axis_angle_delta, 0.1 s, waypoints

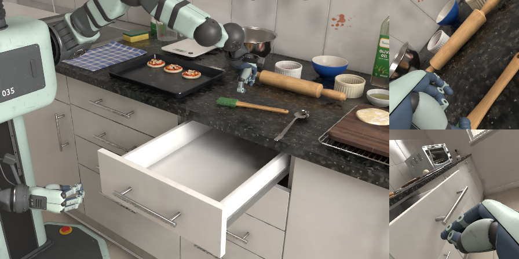R 395 -48 780, 0 98 -21, 100 0 0, 0, tips 11 42 101, 17 37 103, 3 42 105, -10 42 102. L 540 454 911, 0 0 -100, 16 -99 0, 26, tips 13 -12 92, 13 -66 92, 5 -37 62, -9 -34 55. Camera 1155 -564 1391, -55 70 -46, 78 62 0

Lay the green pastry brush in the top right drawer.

right position: 0.0 -0.1 0.0; rotation: -0.93 0.38 0.01 0.9; thumb: 0.7 2.8 -2.0; index: -0.2 -1.6 -1.1; middle: 0.1 -1.1 -0.7; ring: 0.0 0.0 0.0
left position: -0.1 -0.2 -1.1; rotation: 0.00 0.02 1.00 4.0; gripper: 2.1; thumb: 0.0 -0.3 -0.2; index: 0.1 0.5 -0.2; middle: 0.0 0.0 0.0; ring: 0.0 0.0 0.0
